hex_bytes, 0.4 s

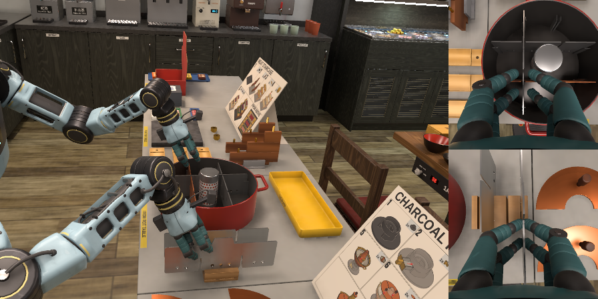R -11 581 680, 47 88 4, 16 -4 -99, 0, tips 19 -5 129, 19 6 130, -19 6 130, -19 -5 130. L -62 530 1020, 45 89 8, 17 0 -99, 13, tips 19 15 131, 19 -15 131, -19 -15 131, -19 15 131. Base. Camera 668, 3 44 90, 100 -7 0

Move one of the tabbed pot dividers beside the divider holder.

7C58038727F47FE7FAFFF800800800800800800800800800800800800800800800800800800E15800800800800800800800800800800800800800800800
